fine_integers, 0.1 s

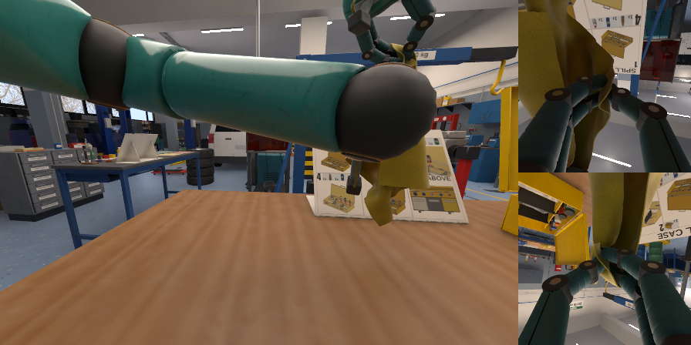R 599 -69 1235, 64 -53 -56, 56 82 -13, 0, tips 0 -5 146, 12 5 147, -12 4 148. L 598 -11 1077, 99 -6 -14, 7 100 6, 0, tips 0 6 146, 12 -5 148, -12 -5 147. Base. Head 22 12. Camera 195 35 1095, 91 36 -21, 37 -93 0
59886,-6897,123482,5717,21285,-4843,0,0,-530,14551,1151,452,14673,-1152,392,14821,59768,-1088,107746,1009,17084,7,0,0,634,14633,1152,-515,14809,-1152,-470,14664,0,0,0,3819,2085

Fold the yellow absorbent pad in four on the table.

59251,-7838,123048,4110,22011,-4484,0,0,1093,13707,1152,-815,14067,-1152,-1162,14048,59204,-612,108245,1981,17984,-162,15,0,-1121,13699,1152,1028,14056,-1152,724,14056,3,11,0,3813,2087
